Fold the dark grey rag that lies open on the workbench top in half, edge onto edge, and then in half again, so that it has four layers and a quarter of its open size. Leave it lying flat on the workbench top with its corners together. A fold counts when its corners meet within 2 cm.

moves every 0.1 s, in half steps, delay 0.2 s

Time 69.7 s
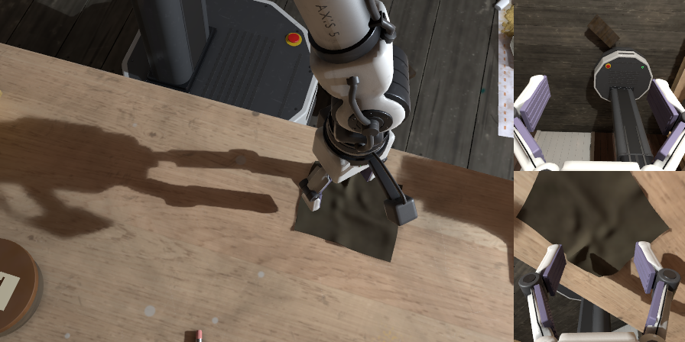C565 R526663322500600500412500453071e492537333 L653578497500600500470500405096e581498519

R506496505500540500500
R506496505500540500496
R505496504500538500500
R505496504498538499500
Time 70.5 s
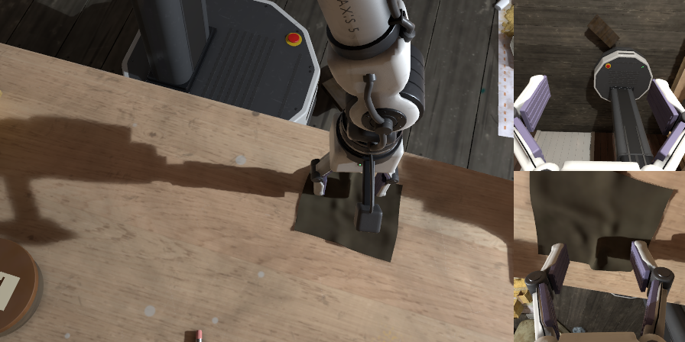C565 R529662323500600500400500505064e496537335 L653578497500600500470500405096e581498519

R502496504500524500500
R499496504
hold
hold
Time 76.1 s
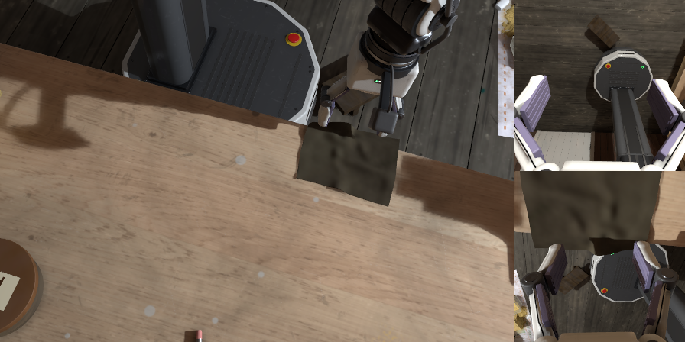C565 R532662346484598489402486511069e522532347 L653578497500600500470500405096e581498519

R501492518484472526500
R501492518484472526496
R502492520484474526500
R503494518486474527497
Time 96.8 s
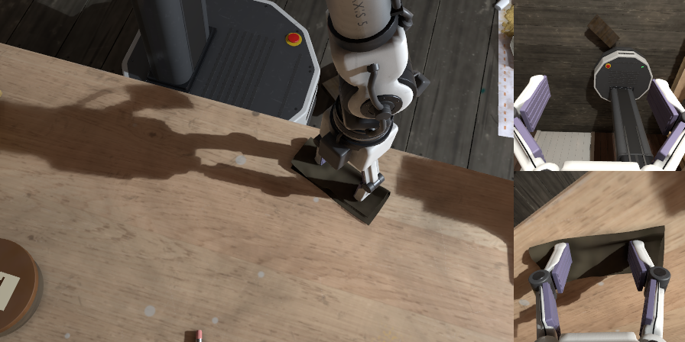C565 R529667329500600500568500426059e501539336 L653578497500600500470500405096e581498519

R497500503500526500500
R496500505500534500500
R496500505500538500500
R496500505500538500500
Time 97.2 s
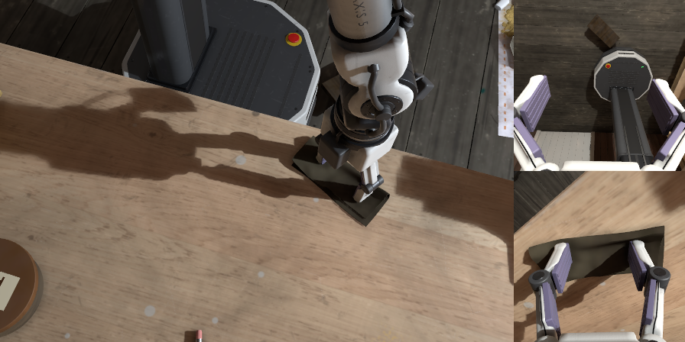C565 R529667329500600500561500421059e501539336 L653578497500600500470500405096e581498519

R498500506500538500500
R498500506500536500500
R498500506500536500500
R498500506500538500500
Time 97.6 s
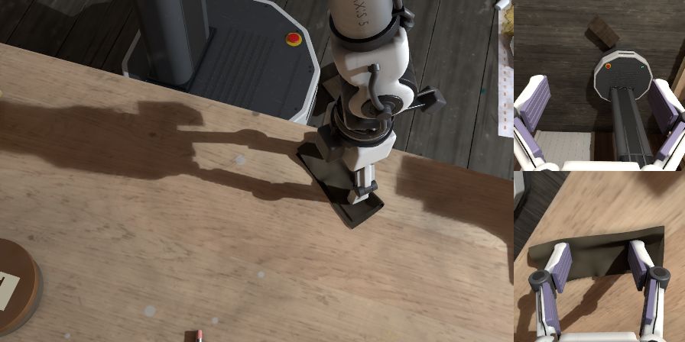C565 R529667329500600500543500410059e502539336 L653578497500600500470500405096e581498519

R498498506500538500500
R498500506500536500500
R498500506498536499500
R498500506498538499500
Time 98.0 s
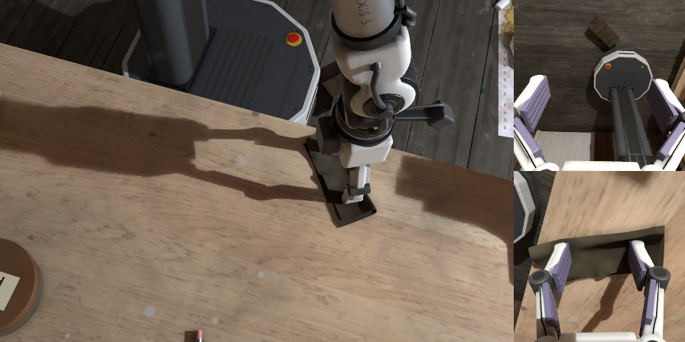C565 R529667329500600500516500401059e502539336 L653578497500600500470500405096e581498519

R499500507500536500500
R499500507500530500500
R499498507500522500500
R500500510500518500500
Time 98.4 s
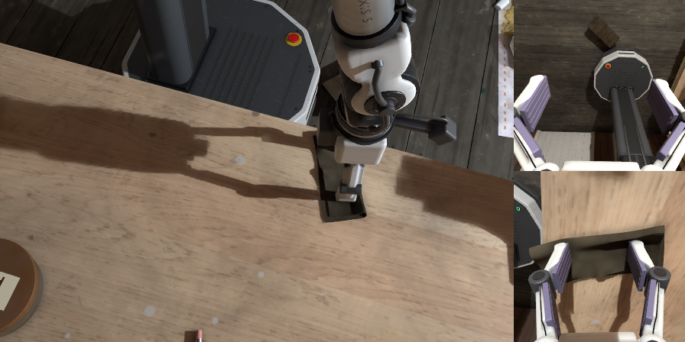C565 R529667330500600500494500400059e502539336 L653578497500600500470500405096e581498519

R500500513500518500500
R500500516500518500500
R500500516500518500500
R502500517500518500500
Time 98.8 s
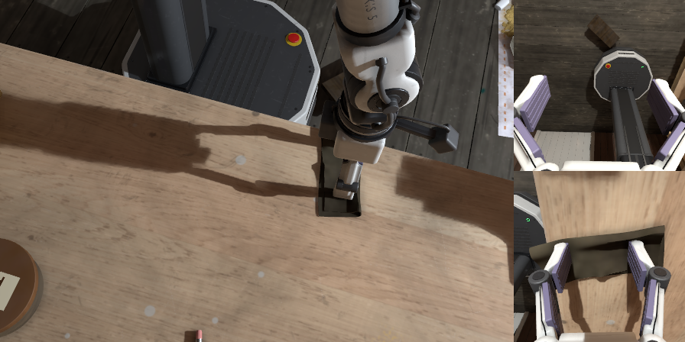C565 R530667331500600500478500402059e504538337 L653578497500600500470500405096e581498519

R502500517500518500500
R503500518501518498500
R502500517501516498500
R500500513500510500500
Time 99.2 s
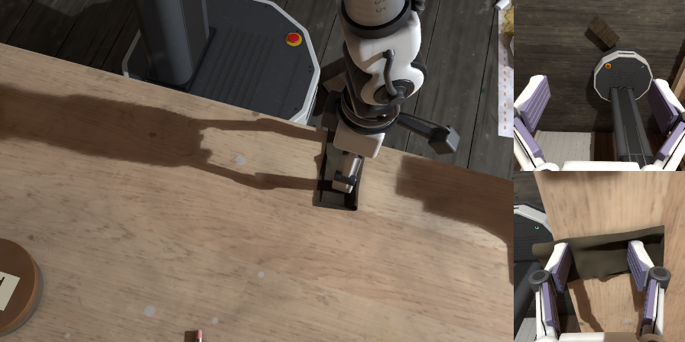C565 R531667333500600500467500405059e506538337 L653578497500600500470500405096e581498519

hold
R497500507500502500500
hold
hold
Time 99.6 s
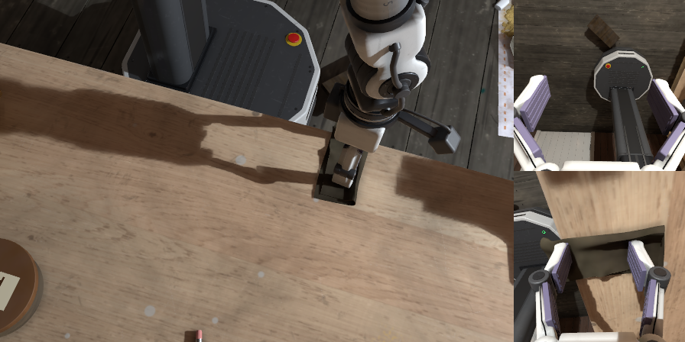C565 R532667335500600500459500409059e507538338 L653578497500600500470500405096e581498519

hold
R496488505497500500500
R496476505494500501500
R498472506494500501500
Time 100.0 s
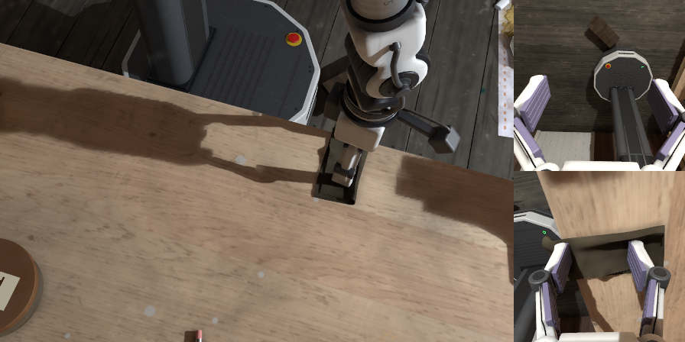C565 R532667335500600500459500409059e507538338 L653578497500600500470500405096e581498519

R497474507493498502500
R497480510482498506500
R500484513470498512497
R502486520464498512497
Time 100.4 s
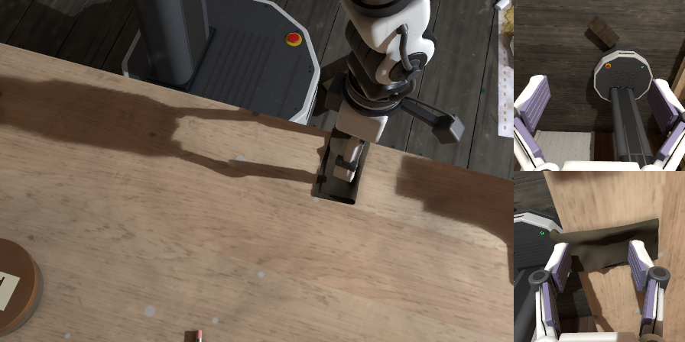C565 R531663335499600496459496409059e504535338 L653578497500600500470500405096e581498519

R504486527463498514500
R505486532463498514500
R505488535463498514500
R507490536463496511500
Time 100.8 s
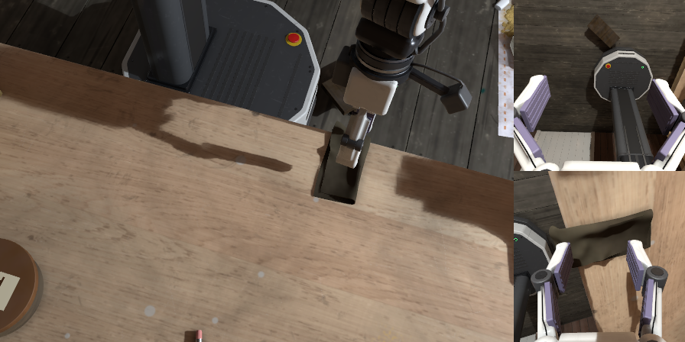C565 R532660338491596475462473411056e518532345 L653578497500600500470500405096e581498519

R506492538463496511500
R506494538463498514497
R502494535463498514500
R504496534463498514500
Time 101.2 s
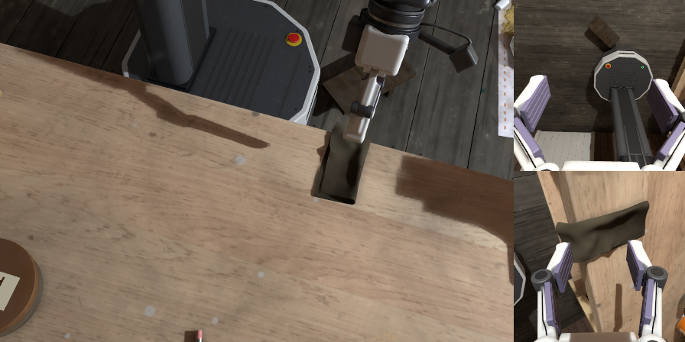C565 R534659345483586452467449421056e539534362 L653578497500600500470500405096e581498519

R502500532463498514500
R504506534463498514500
R505512535462496513500
R505516535462496513500
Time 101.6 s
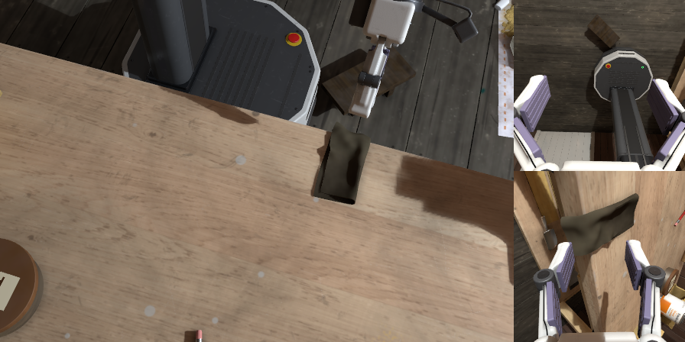C565 R535658351476569432474428436053e555542383 L653578497500600500470500405096e581498519

R503516531462498513500
R500518523463498514500
R499520514464498512500
R497520507470496512500
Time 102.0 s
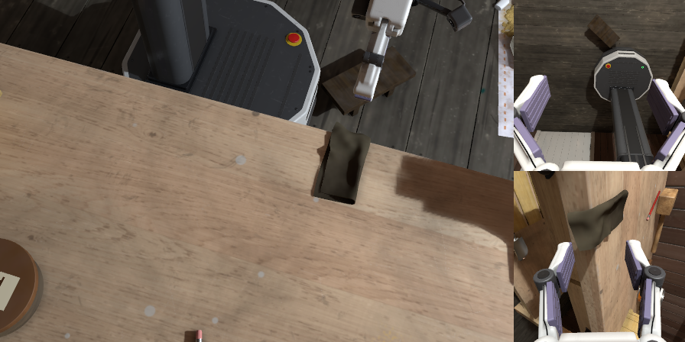C565 R537661358472547416483412456053e562558401 L653578497500600500470500405096e581498519

R495520503475496508500
R494518498478498508500
R495518493479498507500
R495520491479498507500
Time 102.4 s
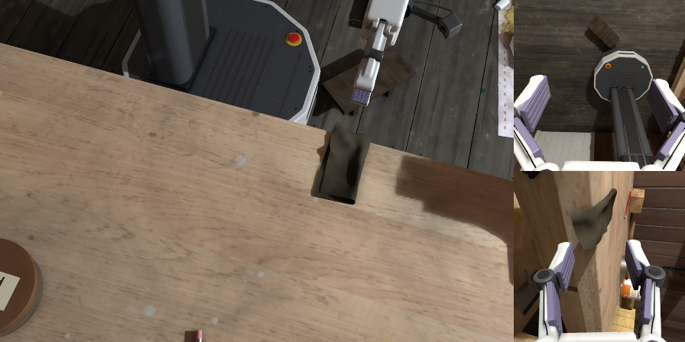C565 R537665360471526408492403476053e561573407 L653578497500600500470500405096e581498519

R493520489482498506500
R493514492488498503500
hold
hold
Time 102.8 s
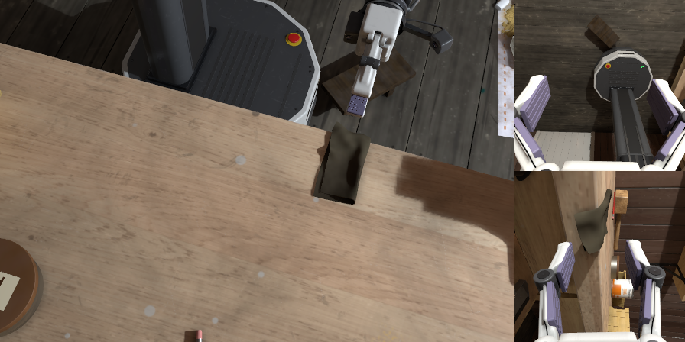C565 R536669358470511405497401489053e558585407 L653578497500600500470500405096e581498519

hold
hold
R500498500
R503500497
hold
